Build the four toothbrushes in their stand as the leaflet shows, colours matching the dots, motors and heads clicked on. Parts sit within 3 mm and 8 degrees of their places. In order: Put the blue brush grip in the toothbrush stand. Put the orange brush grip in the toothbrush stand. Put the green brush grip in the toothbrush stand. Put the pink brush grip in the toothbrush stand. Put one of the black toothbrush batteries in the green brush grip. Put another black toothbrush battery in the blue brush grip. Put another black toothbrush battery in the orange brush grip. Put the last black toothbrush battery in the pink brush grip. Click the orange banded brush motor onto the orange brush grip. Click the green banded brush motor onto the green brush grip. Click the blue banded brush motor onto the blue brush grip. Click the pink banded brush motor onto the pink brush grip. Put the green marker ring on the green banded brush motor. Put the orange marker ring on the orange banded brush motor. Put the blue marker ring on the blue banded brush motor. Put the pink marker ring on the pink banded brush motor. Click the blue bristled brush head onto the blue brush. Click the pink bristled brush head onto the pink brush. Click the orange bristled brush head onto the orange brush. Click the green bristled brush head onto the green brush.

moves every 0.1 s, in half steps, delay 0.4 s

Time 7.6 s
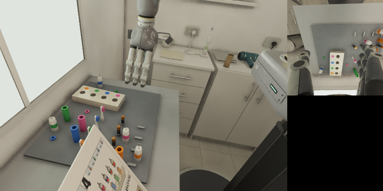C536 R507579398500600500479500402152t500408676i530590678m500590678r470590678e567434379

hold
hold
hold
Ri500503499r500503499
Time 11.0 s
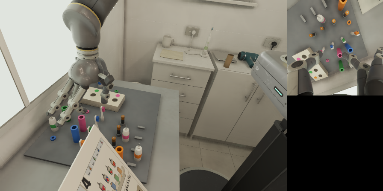C536 R465596357498600497430497428057t500451676i530623658m500531678r470623658e535457355

R482510484t500508498i500498502m500486496r500498502
R491510491501502502500t500502500i500501499m500498500r500501499
R497508497501502502500t500508499i500499500m500493498r500499500
R499506498t500502501i500503497m500508502r500503497
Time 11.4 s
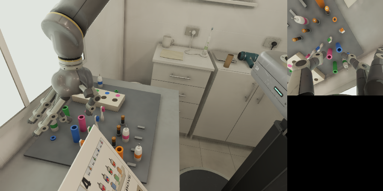C536 R457600350497600497423496437043t500463676i530623658m500529678r470623658e531463351

Ri500504496r500504496
R501502502i500505496r500505496
Ri500505496r500505496
R500500500
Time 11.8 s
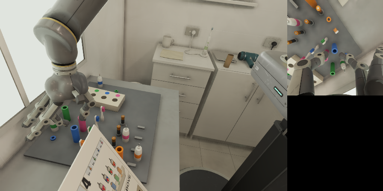C536 R454602347496600497420495440029t500469675i530621661m500521676r470621661e529466349

Ri500501499
R500504500i500501499
R499512503
R499522503
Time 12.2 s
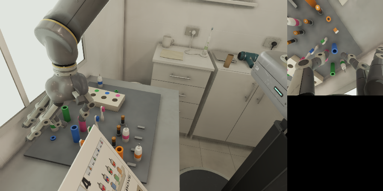C536 R454603348496600497420495440036t500469676i530624658m500528678r470624658e529466349

R499526503
R499528503
R500526500
R500520500
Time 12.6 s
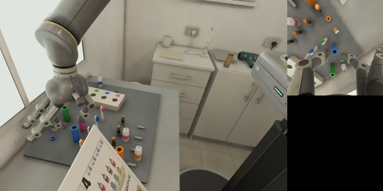C536 R454605348496600497420495440036t500469676i530623658m500528678r470623658e528468349

R500516500
hold
R500502500
hold
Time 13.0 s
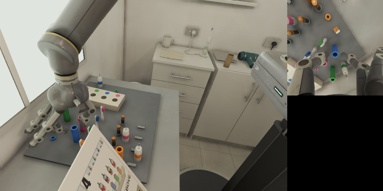C536 R454611348496600497420495440036t500469676i530623658m500528678r470623658e527471350

hold
Rt500501500r500501499
Rt500506500m500496500
hold
Rt500506500m500496500r500502498
Rt500506500m500496500
Rt500505500m500496500
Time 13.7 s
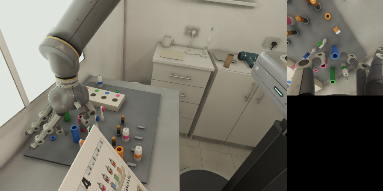C536 R454612348496600497420495440034t500470676i530623658m500528678r470623659e526472350

Rt500505500m500496500
Rt500506500m500495500
Rt500503499i500501499m500496499r500502498
Rt500506497i500498501m500491496r500499501
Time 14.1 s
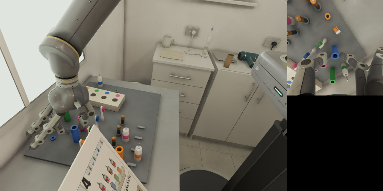C536 R454612348496600497420495440022t500477676i530623658m500523678r470622659e526472350

Rt500508496i500494505m500485494r500495504
R500490500t500509496i500491507r500492506
R500470500t500510496i500493505m500485495r500491507
R502444504t500509497i500495504r500492506
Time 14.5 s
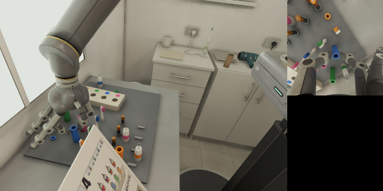C536 R454612348496600497420495440020t500479676i530623659m500522679r470622660e526472350

R504424509500504500500i500498501r500492505
R504416524500510500500
R509420544499516498500r500495503
R515440563499524498500i500496502r500493504
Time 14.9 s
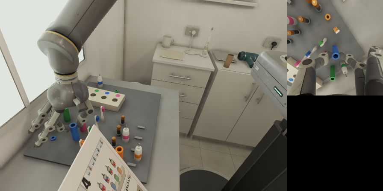C536 R454608348496600497420495440018t500480675i530609669m500521677r470614666e527470350

R517460582500532500500i500494504m500486495r500492504
R521480589499534498500
R520494592499536498500i500495503r500496502
R522506591500536500500i500499500r500496502
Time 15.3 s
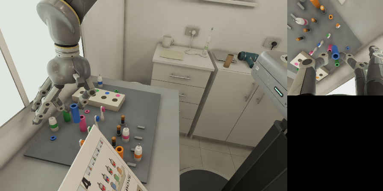C536 R456590355495600498415495447018t500479676i530608670m500521677r470606671e533459352

R520514592500534500500
R522520591500534500500i500499500r500497501
R522526593502536499500i500497501
R520528588502534499500i500496502r500499500
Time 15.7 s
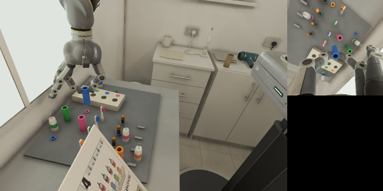C536 R461587377495600499403495475018t500480676i530601674m500521677r470598675e538454360

R516528578500530500500i500496502e492524526
R514526560500522500500i500496502
R510524537501514502500
R503518516501506502500
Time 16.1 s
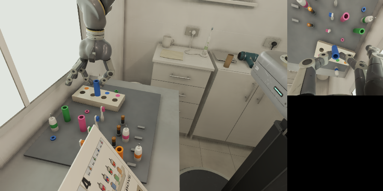C536 R466592397495600500400495501018t500480676i530599674m500521677r470595676e537458368

R500512504
R500508500
hold
hold
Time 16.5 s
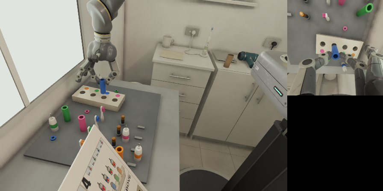C536 R468598406495600500401495514018t500479676i530596676m500521677r470595676e536462371

hold
hold
hold
hold
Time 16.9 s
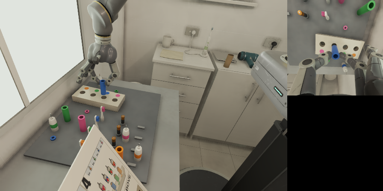C536 R468599407495600501401495513018t500480676i530596676m500521677r470595676e535463372

R500508500
R502516499
R502520499
R500518500
R500516500
R500516500
R500516500
